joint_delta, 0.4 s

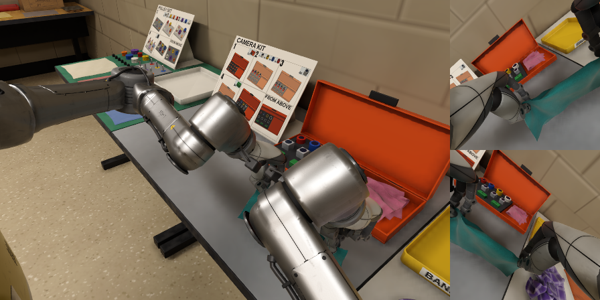R joints 50 42 -46 131 36 -103 70, 587 -119 147, 1 0 -100, 100 8 1, 0, tips 17 39 135, 18 53 135, 7 48 67, -12 47 60. L joints 67 44 -69 129 41 -99 96, 577 67 130, -1 0 -100, -100 -5 1, 0, tips 19 -51 130, 26 -64 136, 2 -54 132, -11 -47 61. Torso joints 623. Base. Camera 227 -313 585, 45 70 -56, 84 -55 0

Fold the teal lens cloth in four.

R505498502499504496501501t506541478i509461475m500500500r500500500 L512503515513519474512500t503475486i496521491m504511493r500500500
